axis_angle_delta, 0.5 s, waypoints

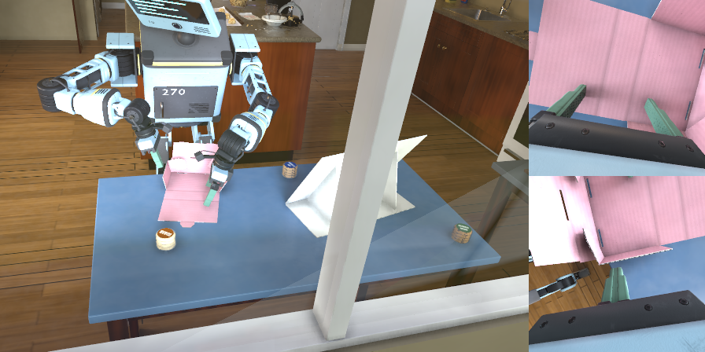R 494 -133 50, 7 30 -95, 98 -20 0, 0. L 647 20 16, -7 -34 -94, -98 20 0, 104. Base. Camera 1890 -167 882, -81 25 -53, 24 97 8

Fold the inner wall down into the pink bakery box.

right position: -4.6 0.1 0.5; rotation: -0.87 -0.47 0.11 0.4
left position: -0.1 -0.1 -0.8; rotation: -0.47 0.41 0.78 0.2; gripper: 10.4
base: 0.0 0.0 0.0
